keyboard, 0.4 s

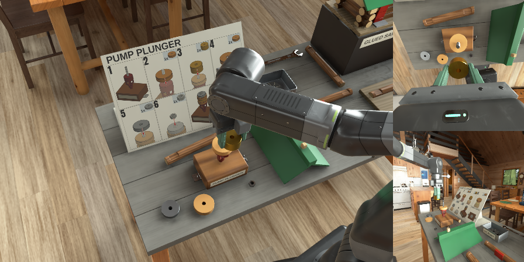R 91 739 530, 0 100 0, 91 0 41, 47. Base. Camera 952, 0 80 60, 100 -1 0

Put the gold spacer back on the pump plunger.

> a14 f8 w38 x15
